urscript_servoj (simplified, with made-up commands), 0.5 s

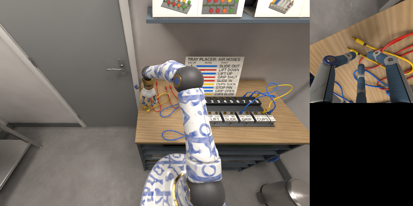R joints -6 49 22 78 -18 57 84, 579 193 66, -2 2 -100, 61 -79 -3, 30, tips 0 -23 147, 20 11 147, -20 11 147. Torso joints 594. Base. Head 0 50. Camera 17 151 734, 64 0 -77, 0 -100 0
servoj([-0.1034, 0.8616, 0.3906, 1.3662, -0.3164, 0.9885, 1.4647])
rq_move(202)
set_thumb([0.000, -0.023, 0.147])
set_index([0.020, 0.011, 0.147])
set_middle([-0.020, 0.011, 0.147])
set_torso([0.594])
set_base([0.000, 0.000, 0.0000])
set_head([0.0002, 0.8728])

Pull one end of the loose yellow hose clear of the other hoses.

servoj([-0.1033, 0.8610, 0.3907, 1.3667, -0.3161, 0.9876, 1.4654])
rq_move(185)
set_thumb([0.000, -0.049, 0.147])
set_index([0.015, 0.008, 0.147])
set_middle([-0.015, 0.009, 0.147])
